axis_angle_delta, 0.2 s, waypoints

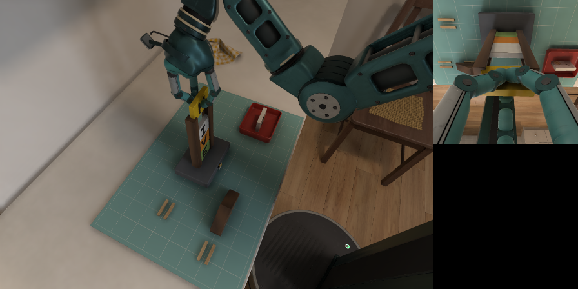R 509 141 273, -4 -1 -100, -21 -98 2, 4, tips 0 -5 152, 6 3 151, -17 10 152. Camera 216 394 664, 37 -41 -83, -74 -67 1

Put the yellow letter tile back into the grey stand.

position: 0.0 0.0 -0.7; rotation: -0.97 -0.24 0.00 0.5; gripper: 3.4; thumb: 0.0 2.9 -2.1; index: -3.2 -1.8 -3.0; middle: 3.5 -2.0 -2.8
